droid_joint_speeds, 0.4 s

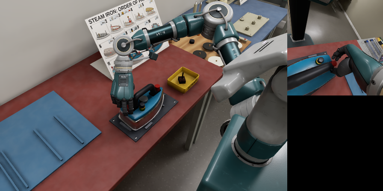R joints 119 44 -119 100 -34 71 96, 443 -88 104, 0 0 -100, -54 84 0, 27, tips 15 25 125, 24 66 125, 6 68 125, -10 40 61, -22 40 56. Torso joints 561. Base. Camera 112 308 707, 38 -57 -72, -83 -56 0

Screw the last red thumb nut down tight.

[-0.10, -0.15, 0.10, -0.16, -0.01, 0.34, -0.40, 0.73, 0.000, 0.000, 0.000, 0.000, 0.000, 0.000, 0.000, -0.002, 0.000, 0.000, 0.000, 0.003, 0.000, 0.000, 0.000, 0.000, 0.000, 0.000, 0.000]
